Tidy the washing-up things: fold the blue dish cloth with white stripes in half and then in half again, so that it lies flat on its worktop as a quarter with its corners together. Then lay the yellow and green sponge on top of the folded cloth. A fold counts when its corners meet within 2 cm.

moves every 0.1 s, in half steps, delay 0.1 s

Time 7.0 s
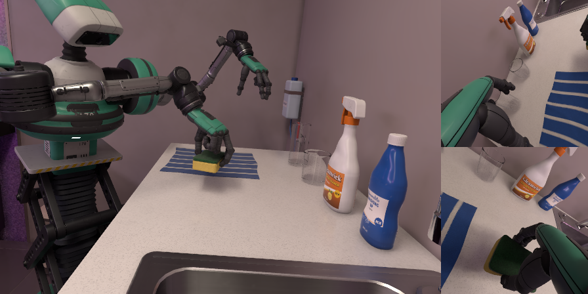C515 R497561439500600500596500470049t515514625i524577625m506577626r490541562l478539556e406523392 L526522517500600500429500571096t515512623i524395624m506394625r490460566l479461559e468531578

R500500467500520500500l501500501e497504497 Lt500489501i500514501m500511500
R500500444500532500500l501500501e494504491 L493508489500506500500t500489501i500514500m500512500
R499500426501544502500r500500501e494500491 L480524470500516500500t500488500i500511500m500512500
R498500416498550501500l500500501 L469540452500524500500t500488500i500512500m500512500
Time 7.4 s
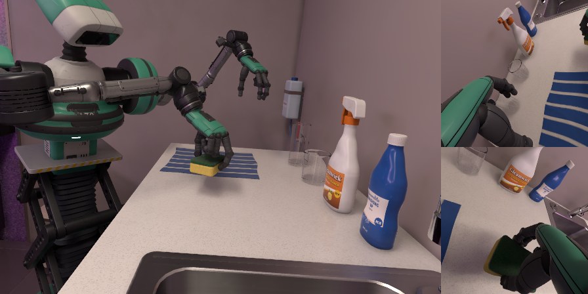C515 R496561429500600500587500451050t514513625i524577626m506578626r490541564l479539557e405523390 L525525514500600500433500574076t515500624i524411625m506407625r490460566l479461559e468532578

R498498414498552501500 L460548444500528500500t500487500i500513500m500512500
R498500416500552500500 L458552441500532500500t500487500i500511500m500512500
R498500414500552500500 L458552441500532500500t500489500i500505500m500510500e499518496
R498502414498552501500r500500501 L459552438500532500500t500497500i500503500m500505500e499516498
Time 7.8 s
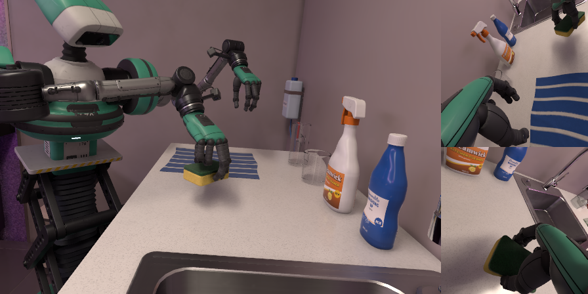C515 R496561411500600501564500423050t514513625i524577626m506578626r490541564l479539558e404522389 L516535503500600501450499587046t515484624i524424625m506422625r490460566l479461559e466535578

R500502413498552501500 L459552438498532501500t500498500i500501500m500503500
R500502413498552501500 L459554438498532501500t500498500i500503500m500502500
R500500413498552501500 L459552440498532501500t501486498i499507499m500507498r500500498l500499498
R498500416500550500500 L459552440500532500500t500498500i500501500m500501500r500500499l500499500
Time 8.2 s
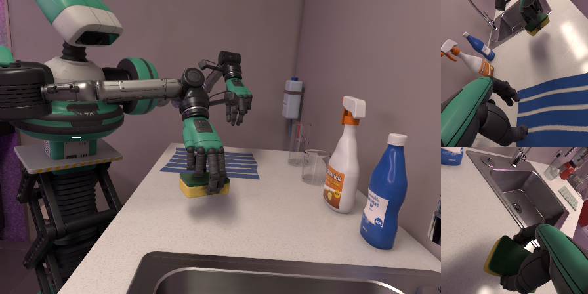C515 R496562395500600500536500407050t514513625i524577626m506578626r490541565l479539558e405521390 L509544492500600500468500595041t515482624i524427625m506425625r490460566l479461559e466536578

R498502414500550500500 L459552440500532500500i500498500l500500501
R499518426498544501500e517494525 L459552440500532500500r500500501
R498544445498534501500 L460550442498532501500
R500558469498520501500 L464544450498528501500i500499500
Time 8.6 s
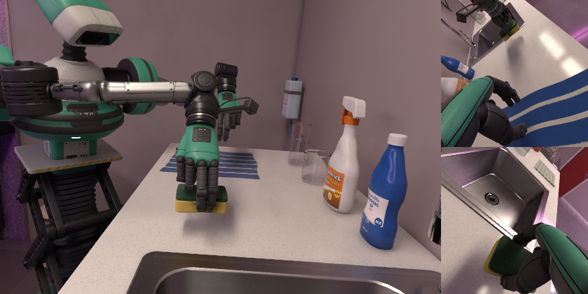C515 R495566378500600500502500400050t514513625i524577626m506578626r490541565l479539558e409521396 L500556478500600501493499600039t515480624i524426625m506426625r490460566l479461560e471533575

R500552485 L473534460498520501500
R499536498 L483520475500512500500
R498526501499500498500 L491508490
R499518502
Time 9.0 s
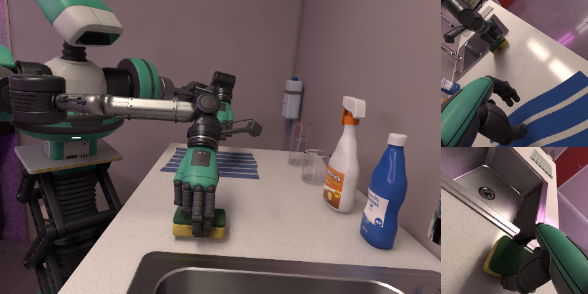C515 R495574377499600500498500400050t514513625i524577626m506578626r490541565l479539558e410524397 L496561472500600501503499600040t515481624i524426625m506426625r490460566l479461560e474531573

R500508500
R500502500
L500500500
hold
Rt501504500i500499500m500500499l500500501
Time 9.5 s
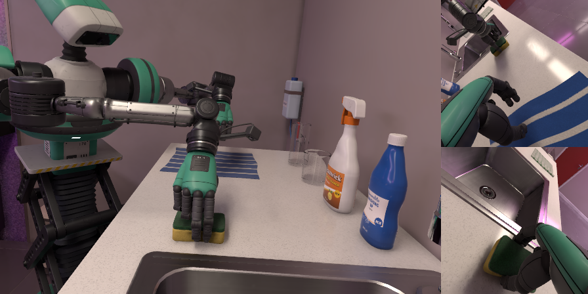C515 R495576377500600500498500400050t514513625i524577626m506578626r490541565l479539558e410526396 L496561472500600500503500600040t515481624i524426625m506426625r490460566l479461560e474531573

Rt501498500i500506500m500506500
Rt500491500i500513500m500512500r500499501
Rt500489500i499513500m500513500
Rt500490499i499510499m500510499
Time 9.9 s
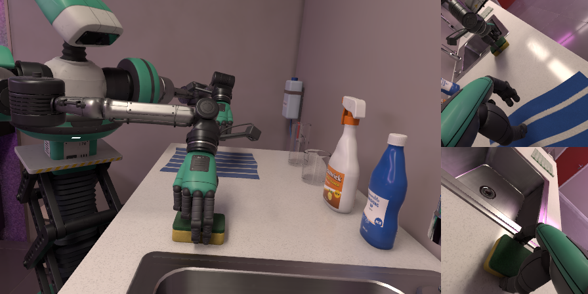C515 R495576377500600500498500400069t515505625i524589626m506589626r490540566l478539559e410526396 L496561472500600500503500600040t515481624i524426625m506426625r490460566l479461560e474531573

Rt500496499i500504499m500504499
Ri500501500m500501500
hold
R500498500
hold
R500494500 L499514504
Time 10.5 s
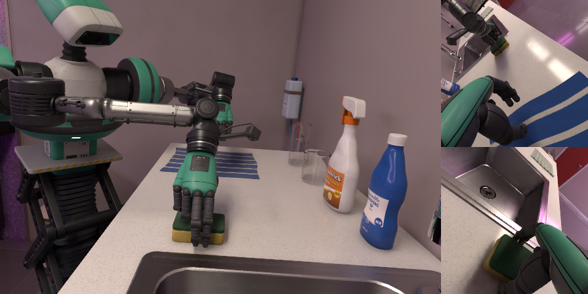C515 R495576376500600500498500400077t515501624i524593625m506593625r490540566l478539559e410525396 L496561472500600500503500600040t515481624i524426625m506426625r490460566l479461560e474531573

R500492500 L501540512e482524511
R499480502 L499562513e478534510
R499468502 L499570504e483526507
R500446500 L498558494e494508502
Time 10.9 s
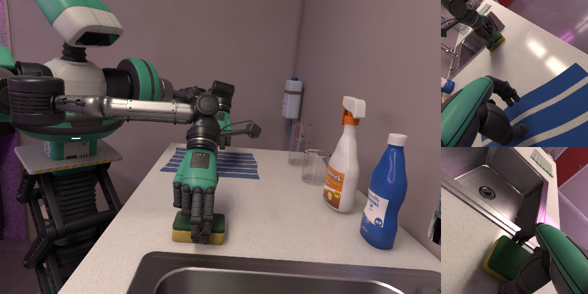C515 R495572377500600500498500400077t515501624i524593625m506593625r490540566l478539559e410524396 L496572474500600500503500600040t515481624i524426625m506426625r490460566l479461560e471536575

R499434498 L498542492e502496499
R500428500 L500524492
R500434500 L500518492
R500454500 L500514494
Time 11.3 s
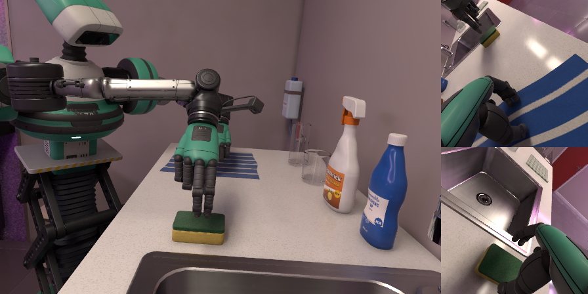C515 R495560377500600500498500400077t515501624i524593625m506593625r490540566l478539559e410519397 L496578472500600500503500600039t515481624i524426625m506426625r490460566l479461560e471535575

R500476500 Lm501499500
hold
Li500498501m501498501
Li500497501
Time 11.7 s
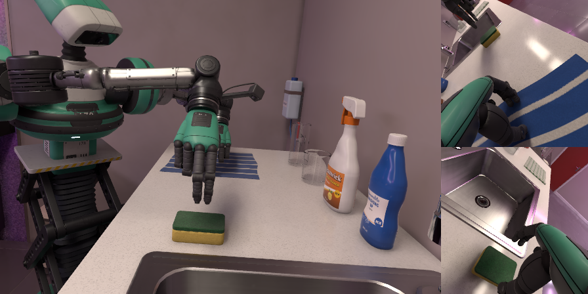C515 R495555377500600500498500400077t515501624i524593625m506593625r490540566l478539559e410516397 L496578472500600500503500600040t515482624i523427625m507427625r490460566l479461560e472535574

Lt500498500m500497501
Li501496501
R503500497 Lt500498500i501495501
Lt500497500
hold
Li500495501
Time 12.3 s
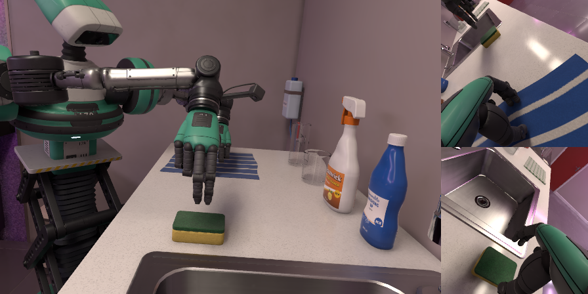C515 R495555377500600500498500400077t515501624i524593625m506593625r490540566l478539559e410516398 L496578472500600500503500600039t515481624i524427625m507426625r490460566l479461560e472535574

Lt501498500i500494501
Rt500504500i500498500m500497500 L499512498m499498501
Rt500510500i500492500m500492500 L499508482
Rt500514500i500489500m500488500 L500506461i501494500
Rt500513500i500489500m500488500 L501506442
Rt500505500i500489500m500489500 L501506432
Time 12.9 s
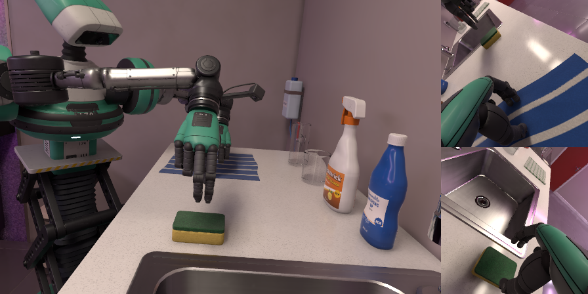C515 R495555377500600500498500400057t515512624i524584626m506583625r490540566l478539559e410516398 L496578467500600500503500600040t515480624i524424626m506425625r490460566l479461560e478530570

Rt501508500i500496500m500496499r500500499 L500506428t500501500
Rt500499500m500498500r500501500 L499506426i500498500
Rt500503500i500498500m500498500 L500506428500498500500i500499501m501497501
Rt501511498i499491499m500492499r500500499l501500499 L500506428
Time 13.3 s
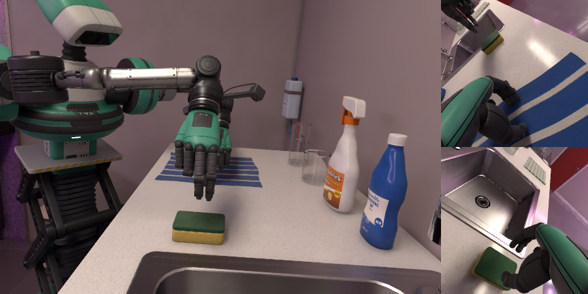C515 R495555377500600500498500400045t515518624i524578626m506577625r490540566l478539559e410516398 L496578452500600500503500600040t515480624i524423625m506426625r490460566l479461560e490518557

Rt500501500i500498500m500498500r499500500l500500501 L500506428i500499501
Rt500509499i500495499m500496499r500500499l501500500 L499506426
Rt499495501i501503500m500503501r500500501l500500501 L499508426i500498500
L497508426
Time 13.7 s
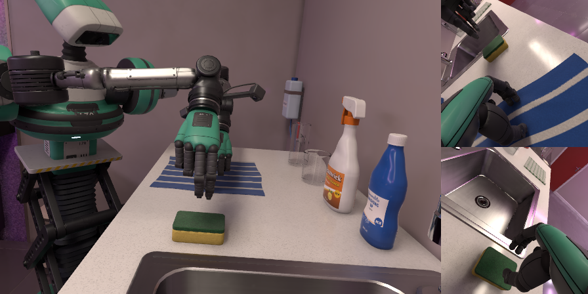C515 R495555377500600500498500400035t515523624i523573625m506572625r490540565l479539559e410516398 L496578440500600500502500600040t515480624i524425626m507425626r490460566l479461560e495511545

L498508430i501498500e515462422
R499502504 L500508436e509466425
R490500525 L501506448t499501500m499498500e506478443
R480496551e488484485 L499502463e504492462
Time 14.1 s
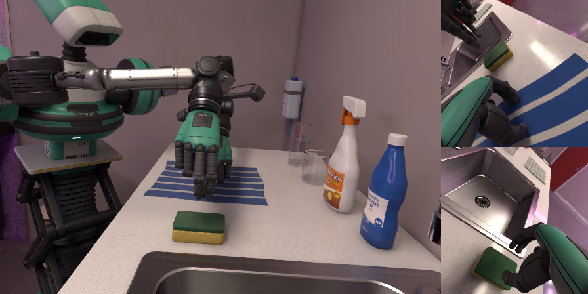C515 R495556377500600500498500400040t515520624i524574625m506574626r490540566l479539560e410516397 L496578426500600500502500600040t515481624i524425625m507425625r490460566l479461560e498503529

R471498570e485478483 L499482482e500492485
R467494579e487470489 L501456498
R464494584e491464496 L519434516i499500500m500501500
R465496586e495464503 L536436536i499502500
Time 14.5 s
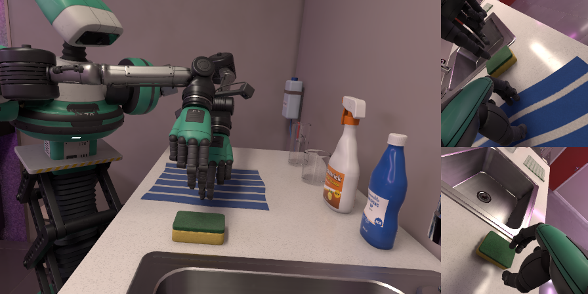C515 R490555391501600499498499400040t515519624i524574625m506574626r490540566l479539560e407510394 L496572421500600500502500600043t515481624i524423626m506423625r490460566l479461560e498501527

R465496586e498470507 L559450553m501502500
R465496586e502486508 L573470564
R464498584e507494511 L579484570
R466496583e511484520 L578484568
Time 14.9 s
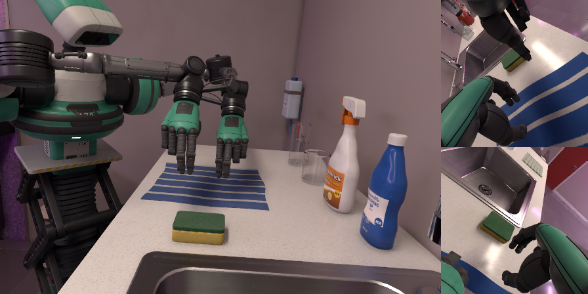C515 R483554406501600499498499400040t515519624i524574625m506574626r490540566l479539560e407507395 L506564430500600500502500600041t515481624i523425626m507425625r490460566l479461560e497504536

R466496583e510476524 L571486566
R465496586e511478526 L563488560
R465494586e511470532 L552488546e494506516
R464494584e512472536 L535494532e495506514
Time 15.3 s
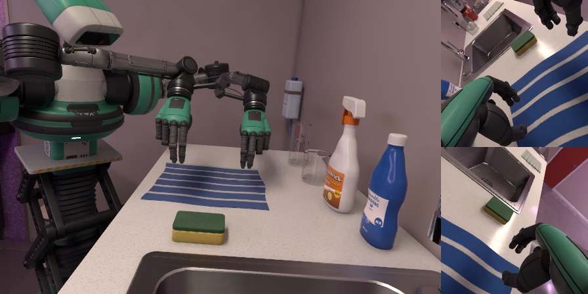C515 R476554426501600499498499400040t515519624i524574625m506574626r490540566l479539560e409501400 L523561445500600500502500600041t515481624i523426626m507425625r490460566l479461560e494509546

R466496581e514476538 L519498518e498508507
R468496581e511472541
R470510574e512482538 L500500500
R473522563
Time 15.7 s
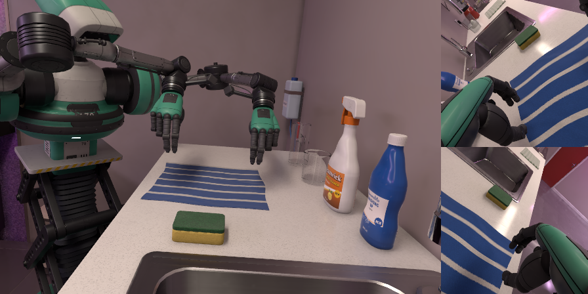C515 R469553442501600500498500400040t515519624i524574625m506574626r490540566l479539560e411496408 L526560448500600500502500600041t515481624i523426626m507425625r490460566l479461560e494510547

R483532538
R493536514
R500526500
hold
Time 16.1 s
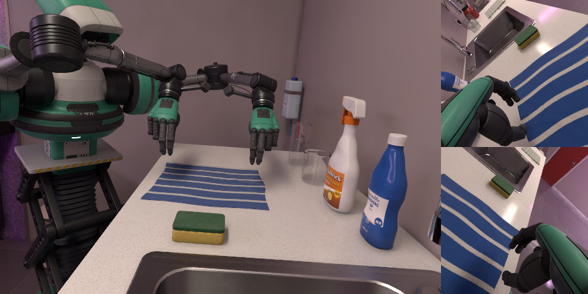C515 R466560449500600500498500400040t515519624i524574625m506574626r490540566l479539560e413499411 L526561448500600500502500600041t515481624i523426626m507425625r490460566l479461560e494510547

hold
hold
hold
hold
R498498501
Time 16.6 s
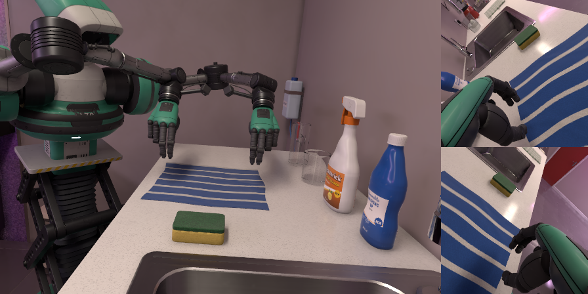C515 R466560449500600500498500400040t515519624i524574625m506574626r490540566l479539560e413499411 L526560448500600500502500600041t515481624i523426626m507425625r490460566l479461560e494510547

hold
hold
hold
R503526503500502500500 L503528497
R506552507500504500500 L509556496500504500500
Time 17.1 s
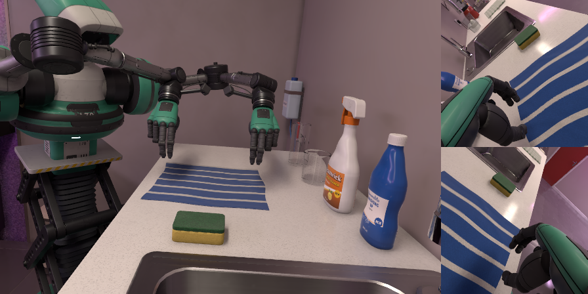C515 R466562449501600500498500400040t515519624i524574625m506574626r490540566l479539560e414499411 L526562448500600500502500600041t515481624i523426626m507425625r490460566l479461560e494510547

R507568502e518552504 L509572496
R505562495500504500500e514566490 L507566496e507504488
R501548489500502500500e509560485 L503552497e506500490
R499532490e504538491 L502532499
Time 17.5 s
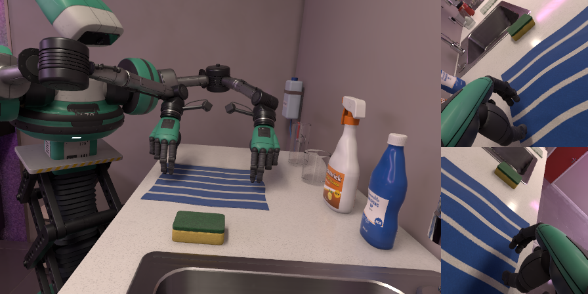C515 R468574449500600500495500400040t515519624i524574625m506574626r490540566l479539560e416511410 L528576447500600501504499600041t515481624i523426626m507425625r490460566l479461560e495511544

R498522492e500520492 L498518501
R498516494 L498514501
R499510496 L498510501500502500500
L499508502500502500500
